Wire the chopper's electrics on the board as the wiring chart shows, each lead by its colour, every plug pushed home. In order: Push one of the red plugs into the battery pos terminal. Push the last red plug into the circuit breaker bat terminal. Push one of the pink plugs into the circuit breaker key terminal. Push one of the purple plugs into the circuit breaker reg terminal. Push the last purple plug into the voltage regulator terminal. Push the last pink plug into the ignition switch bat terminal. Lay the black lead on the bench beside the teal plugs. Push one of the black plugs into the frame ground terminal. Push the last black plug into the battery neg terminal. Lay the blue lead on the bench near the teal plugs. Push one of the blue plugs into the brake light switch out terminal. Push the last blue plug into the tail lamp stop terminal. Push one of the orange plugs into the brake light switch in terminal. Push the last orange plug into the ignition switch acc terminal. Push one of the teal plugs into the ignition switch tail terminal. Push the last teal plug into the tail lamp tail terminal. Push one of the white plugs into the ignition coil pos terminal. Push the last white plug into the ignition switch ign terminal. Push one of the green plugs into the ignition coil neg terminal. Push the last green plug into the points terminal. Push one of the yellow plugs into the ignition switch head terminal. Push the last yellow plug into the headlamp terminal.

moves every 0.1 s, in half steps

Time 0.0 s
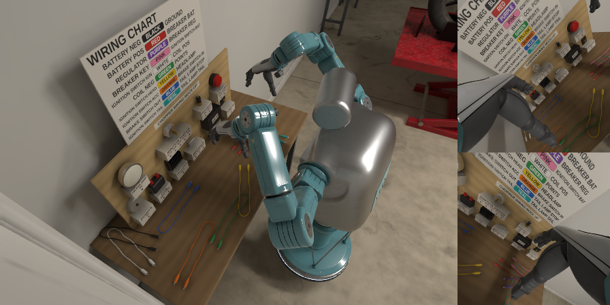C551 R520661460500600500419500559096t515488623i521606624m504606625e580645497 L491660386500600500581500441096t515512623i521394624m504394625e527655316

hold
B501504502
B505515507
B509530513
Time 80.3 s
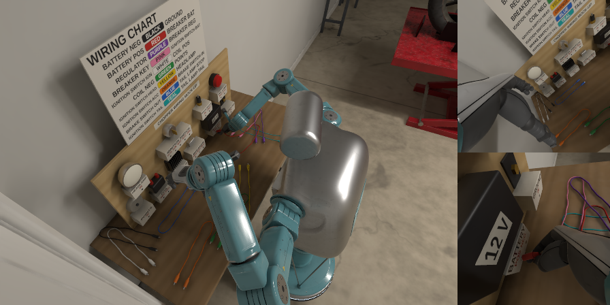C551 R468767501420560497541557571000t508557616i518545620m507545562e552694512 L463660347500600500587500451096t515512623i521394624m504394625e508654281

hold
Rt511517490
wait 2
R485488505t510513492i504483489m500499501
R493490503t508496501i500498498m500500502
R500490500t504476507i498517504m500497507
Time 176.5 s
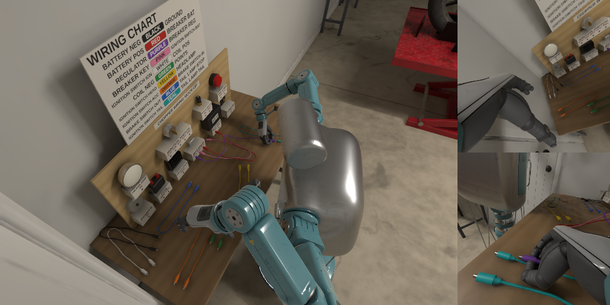C551 R541781493551582473454500411005t519528605i519553608m507543574e581702520 L476660318500600500597500476096t515512623i521394624m504394625e537654267

Rt499507499i501494496m500500497
Rt499507498i501493496m500500497
Rt499507497i502491495m500500497
Rm500500497
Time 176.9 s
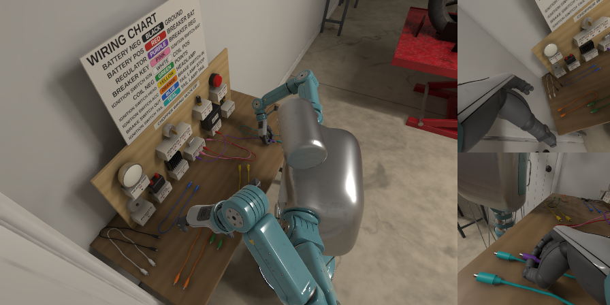C551 R541781493551582473454500411001t520532606i519554609m507544571e581702520 L476660318500600500597500476096t515512623i521394624m504394625e537654267

Rt498506497m500500497
hold
Rt498506497i500489494m500500497
hold
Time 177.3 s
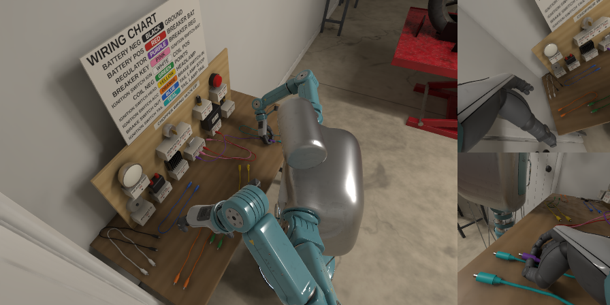C551 R541781493551582473454500411001t521533607i521554610m507544567e581702520 L476660318500600500597500476096t515512623i521394624m504394625e537654267

Rm500500497
hold
R504506498
Rt498507496i499489493m500501498
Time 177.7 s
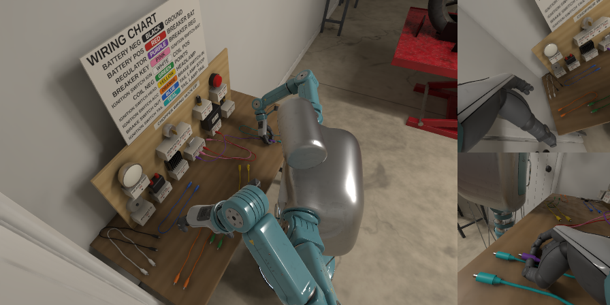C551 R541781493551582473454500411001t521533607i522554610m507544564e581702520 L476660318500600500597500476096t515512623i521394624m504394625e537654267

R504504498
R502496497
R502488497
R499480497
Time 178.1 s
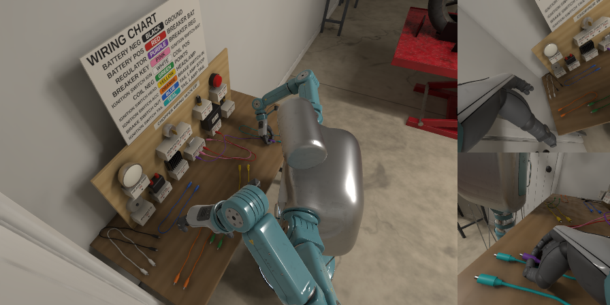C551 R541780492551582473454500411001t519533607i519554609m507545563e582702520 L476660318500600500597500476096t515512623i521394624m504394625e537654267

R497476498t499504497i502491495
R498476496t499502498i502493497
R498478496m500500501
R499488497m500500502
